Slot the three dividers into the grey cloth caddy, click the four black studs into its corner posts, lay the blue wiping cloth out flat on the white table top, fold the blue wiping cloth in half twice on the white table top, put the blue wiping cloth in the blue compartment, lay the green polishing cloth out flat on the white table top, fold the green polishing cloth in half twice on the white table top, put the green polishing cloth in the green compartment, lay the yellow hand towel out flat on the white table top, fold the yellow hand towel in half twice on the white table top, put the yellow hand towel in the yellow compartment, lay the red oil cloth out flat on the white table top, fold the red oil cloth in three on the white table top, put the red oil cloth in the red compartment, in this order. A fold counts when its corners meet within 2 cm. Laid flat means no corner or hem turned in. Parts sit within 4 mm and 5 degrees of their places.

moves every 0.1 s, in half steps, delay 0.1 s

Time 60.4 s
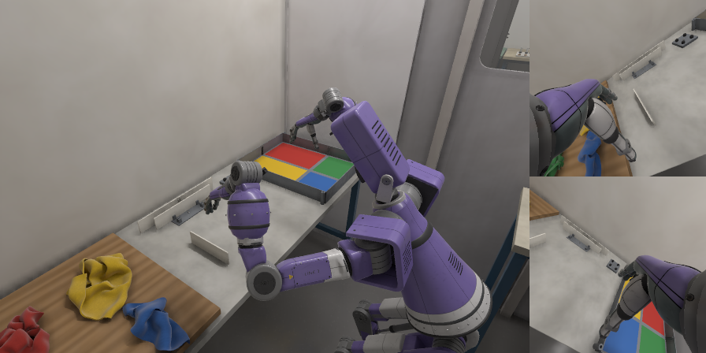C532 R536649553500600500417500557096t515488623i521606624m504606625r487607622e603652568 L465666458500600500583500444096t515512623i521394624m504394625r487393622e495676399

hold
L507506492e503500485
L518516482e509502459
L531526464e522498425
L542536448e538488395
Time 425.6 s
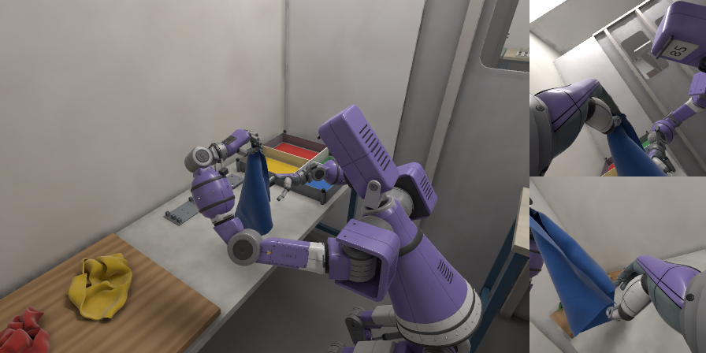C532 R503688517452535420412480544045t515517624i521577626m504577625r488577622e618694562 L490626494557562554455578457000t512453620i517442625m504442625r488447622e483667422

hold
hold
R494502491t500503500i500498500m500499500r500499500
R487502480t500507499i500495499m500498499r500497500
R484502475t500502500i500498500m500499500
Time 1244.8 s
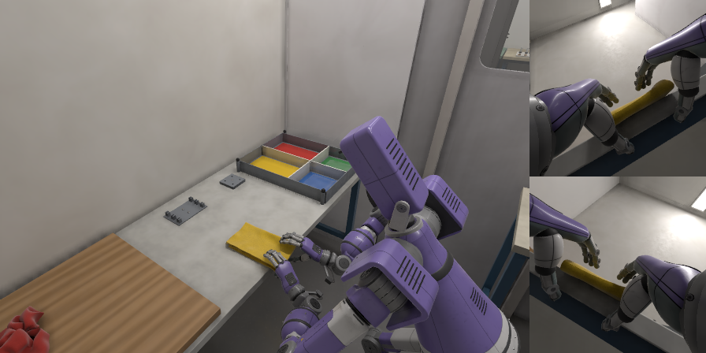C532 R517740492412536531466407512086t515496624i521597625m504597625r487597622e621719521 L503740474445536575521593470085t515503624i521403625m504403625r487403622e513718364

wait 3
Rt500503500i500498500m500499500r500496500 L502498500t500495500i500505500m500505500r501504500
R502496500t501506501i500496501m500498500r500494500 L503496497t500495500i500502500m500502500r501506500
R506494499t500502500i500497500m500497500r500499500 L503494495t500498500m500502500r500501500
R506492499t500506500i500493500m500493500r500497500 L505492493t500495500i500505500m500506500r500504500
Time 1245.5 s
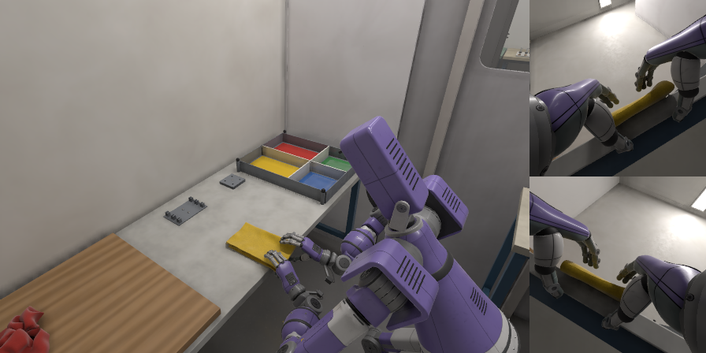C532 R517739492412536531465407512080t515500625i521594626m504596625r487593622e621719521 L504739473445536575521593470077t515499624i521406626m504406625r488408622e513717364

R506490499t500510499i500490499m500488500r500492500 L505490493t500490500i500511500m500511500r500509500
R506490499t500511500i500489500m500488500r500489500 L503492493t500488500i500511500m500512500r500511500
R506498499t500511500i500488500m500488500r500489500 L503498495t500489500i500511500m500512500r500511500
R507504496t500511500i500488500m500488500r500488500 L503504495t500490500i500512500m500512500r500512500
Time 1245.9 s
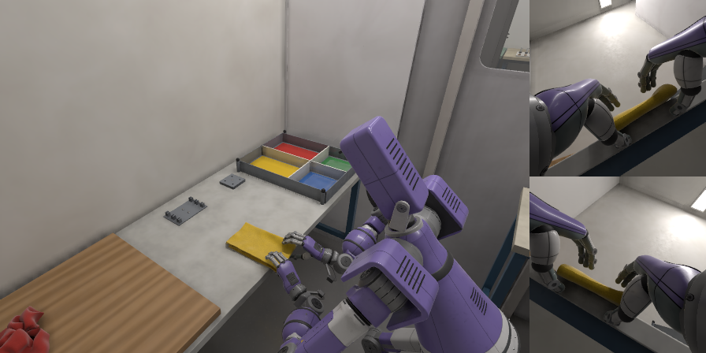C532 R519737491412537532465407512058t515510624i521583625m504583625r487585622e622718521 L505738472445536575521593470057t515489624i521417626m504418625r488417622e513717362

R507508496t500510500i500488500m500488500r500488500 L505508495t500490500i500512500m500512500r500512500
R505510497t500502500i500495500m500495500r500495500 L505508497t500498500i500506500m500505500r500505500
R504508499t500502500i500495500m500495500r500494499 L503506497t500497500i500506500m500505500r500506500
R502504500t500503500i500495500m500495500r500494499 L503506497t500497500i500506500m500505500r500506500
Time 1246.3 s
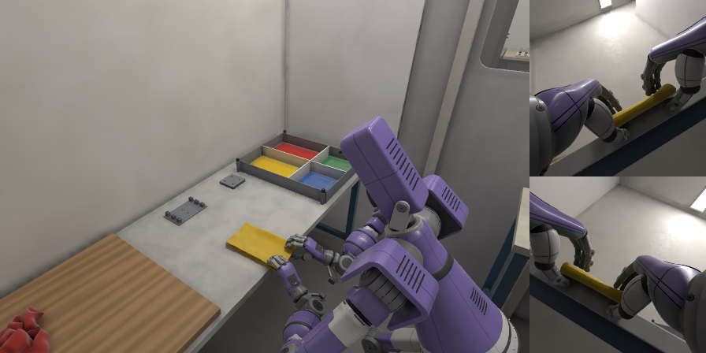C532 R520739491412537532465407512038t515519625i521571625m504572625r487574622e623719521 L506739471445536575521593470037t515481625i521429626m504429625r488428622e514717361

Rt500504500 Lt500496500i500506500
Rt500505500i500495500m500495500r500495500 Lt500495500i500506500m500505500r500506500
Rt500505500i500495500m500495500r500495500 Lt500495500i500507500m500505500r500506500
Rt500505500i500495500m500494500r500495500 Lt500495500i500507500m500505500r500506500
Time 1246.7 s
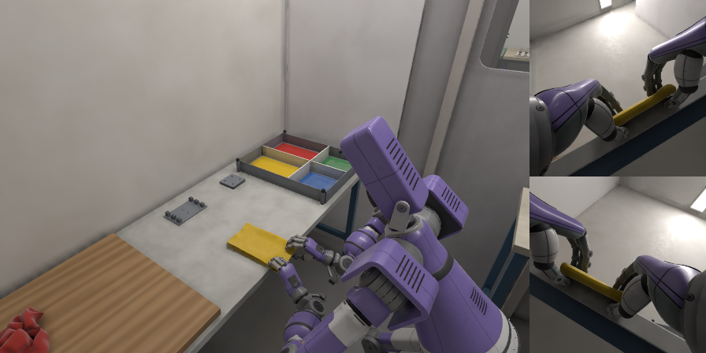C532 R520739491412536532466407512028t515523625i521565625m504567626r487568622e623719521 L506740471445536575521593471026t515476625i521435626m504435625r488436622e514717361

Rt500505500i500494500m500494500r501494500 Lt500495500i500508499m500505500r500506500
Rt500505500i500494500m500494500r501494500 L500500500t500494500i500509499m500506500r500506500
R500500502t500505500i500494500m500493499r500494500e495496505 L500498500t500494500i499509499m500506500r500506500
R500500502t500505500i500493499m500492499r500493499 Lt500494500i499506499m500506500r500506500e494494501
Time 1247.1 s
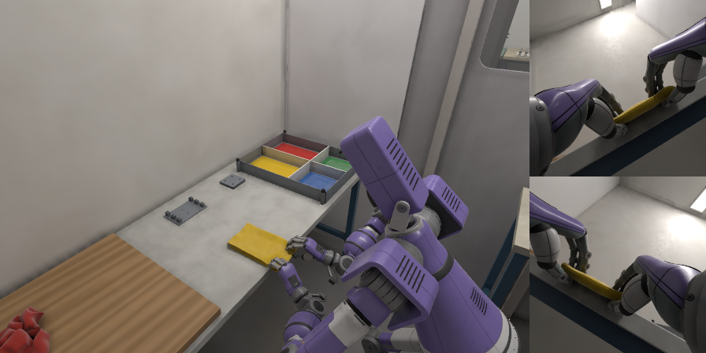C532 R520739491412536532466407512018t515529625i521560626m504563627r488563622e623719521 L506739471445536575521593471016t515471625i522440627m504440626r488443622e514717361

Rt500506500i500492499m500492499r500493499 L498502500t500493500i499503499m500507499r500506499
Rt500507500i500491499m500497499r500493499 Lt500492499i500503498m500508498r500506499
R500506500t499508499i500491499r500493499 Lt500496499m500507498r500505500
Rt500509498i499493498m500493498r500490499 Lt500490497i500511497m501506497r500502500
